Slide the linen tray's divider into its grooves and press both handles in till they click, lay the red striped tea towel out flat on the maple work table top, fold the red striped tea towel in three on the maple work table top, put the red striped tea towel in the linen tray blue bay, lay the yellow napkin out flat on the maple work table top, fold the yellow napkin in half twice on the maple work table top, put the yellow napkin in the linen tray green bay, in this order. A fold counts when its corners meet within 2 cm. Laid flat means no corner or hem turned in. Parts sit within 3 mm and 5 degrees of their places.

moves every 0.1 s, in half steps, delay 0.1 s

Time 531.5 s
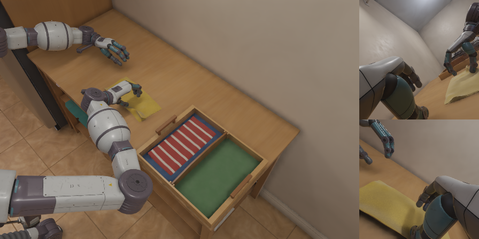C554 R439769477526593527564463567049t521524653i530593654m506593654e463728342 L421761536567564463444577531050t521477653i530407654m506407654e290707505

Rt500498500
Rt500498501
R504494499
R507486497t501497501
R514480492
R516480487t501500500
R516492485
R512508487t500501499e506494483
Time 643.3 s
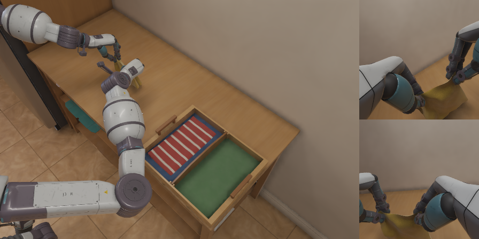C554 R438739493469573561579485559000t520551652i529569657m507554651e462718334 L419737513527596509426527438000t521454654i526435655m506441653e274664504

B472500500
hold
R512516513
hold
hold
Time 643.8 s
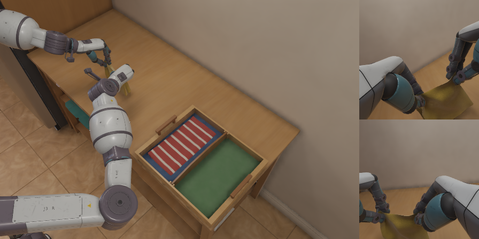C554 R431738486469573561580484559000t520551652i529569657m507554651e454719325 L412737506528596510426528438000t521454654i526435655m506441653e265664495

R493492494500500500500
hold
R500500500
hold
hold
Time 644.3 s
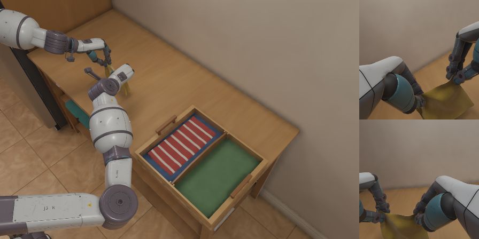C554 R431738486469573561580484559000t520551652i529569657m507554651e454718325 L412736506528596510426528439000t521454654i526435655m506441653e265664495

hold
hold
hold
hold
hold
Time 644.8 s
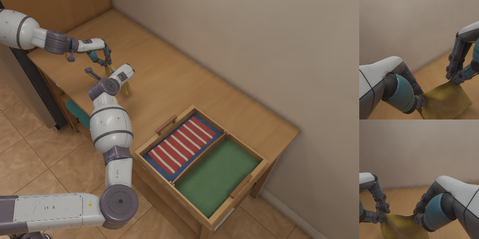C554 R431738486469573561580485559000t520551652i529569657m507554651e454718325 L412736506528596510426528439000t521454654i526435655m506441653e265664495

hold
hold
hold
hold
hold
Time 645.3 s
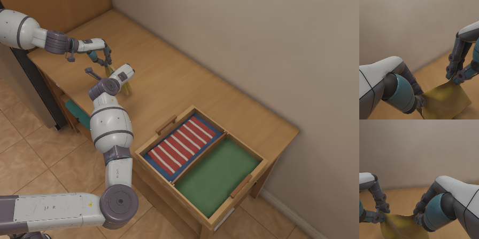C554 R431738486469573561580485559000t520551652i529569657m507554651e454718325 L412736506528596510426528439000t521454654i526435655m506441653e265664495

hold
hold
hold
hold
hold
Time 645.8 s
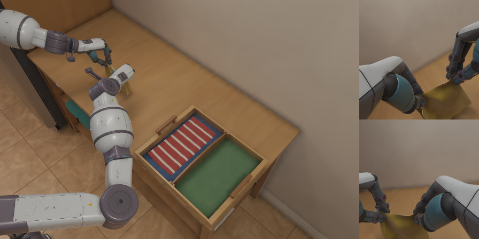C554 R431738486469573561580485559000t520551652i529569657m507554651e454718325 L412736506528596510426528439000t521454654i526435655m506441653e265664495

hold
hold
hold
hold
hold
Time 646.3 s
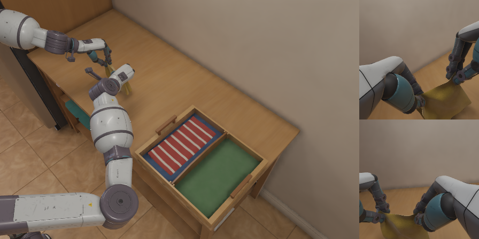C554 R431738486469573561580485559000t520551652i529569657m507554651e454718325 L412736506528596510426528438000t521454654i526435655m506441653e265664495

hold
hold
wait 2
R499502498503500497500 L499502498503500497500
R499506498505500496500 L497504499505500496500
R497510497510500492500 L495510498510500492500
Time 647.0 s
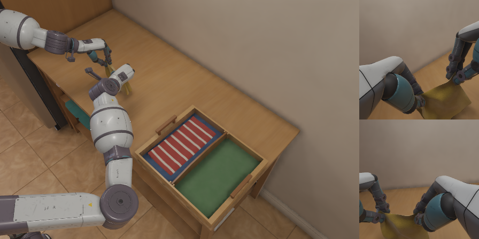C554 R431738486470572562579483558000t520551652i529569657m507554651e454720325 L412737506529595511427529439000t521454654i526435655m506441653e265665496

R497510499514500488500 L497510497514500488500
R497516497517500484500 L494516496517500484500
R497518497517500484500 L494514496517500483500
R495518493517500484500 L490518491517500483500
R492518490517500484500e480546476 L488516487517500483500e478546498
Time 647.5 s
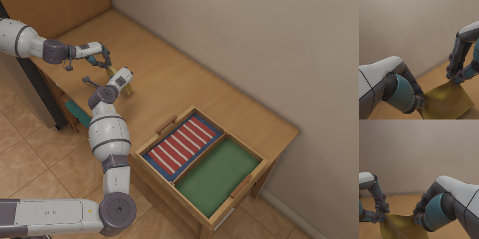C554 R430741485478567570576467556000t520551652i529569657m507554651e450729321 L411739505539589522431544443000t521454654i526435655m506441653e260676496

R488520486517500484500 L484520483517500484500
R482520481517500484500 L480518478517500484500
R478522477517500484500 L474524474516500485500
R474522474516500487500 L472524474514500486500
R474522472513500488500e470550467 L472524473512500487500e475536493
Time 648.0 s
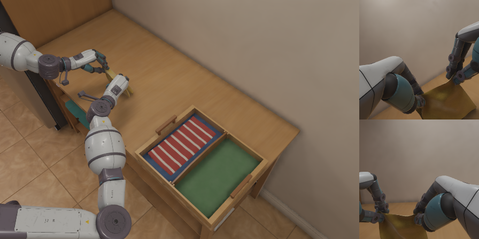C554 R427745482485560578571451551000t520551652i529569657m507554651e445739315 L408743501549580533437559450000t521454654i526435655m506441653e255685495

R472522473512500491500 L473524470511500489500
R474524472508500493500 L471526471508500493500
R471528471507500495500e473536470 L471526471507500495500
R471526471505500496500 L472526473505500496500
R473528470504500499500 L471528471
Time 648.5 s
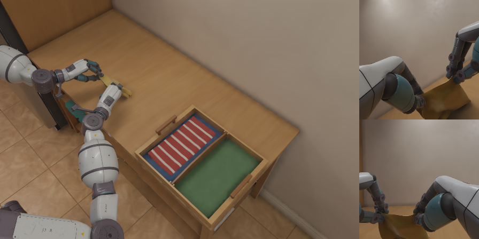C554 R420751474490554583567442546000t520551652i529569657m507554651e437752306 L400749494556573540442569455000t521454654i526435655m506441653e248694493

R473528470 L472530473e483514494
R473532470 L472530473
R474532472e483520473 L474530472
R475534471 L472534473500500500500
R477530475 L476532473e490514496
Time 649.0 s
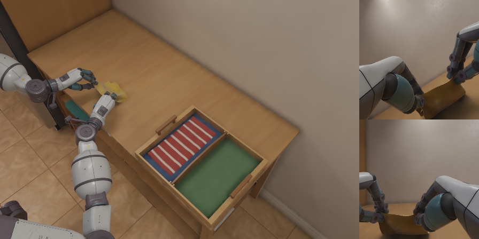C554 R414758468490554584567441545000t520551652i529569657m507554651e432756300 L394755487556572540443569456000t521454654i526435655m506441653e245697491

R480530476 L478530477
R480528478 L480528478
R480528478e486514480 L481526480
R482524481 L484524481
R485520484 L485522484
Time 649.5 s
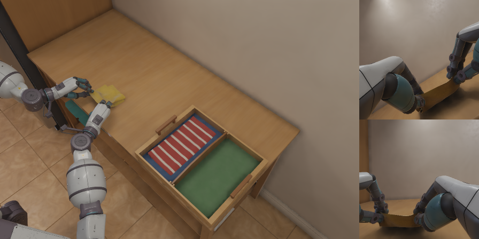C554 R408765462490554584567441545000t520551652i529569657m507554651e427761294 L388763481557572540443569456000t521454654i526435655m506441653e243701490

R488516487 L489518489
R492510490 L493512492
hold
hold
R500502500
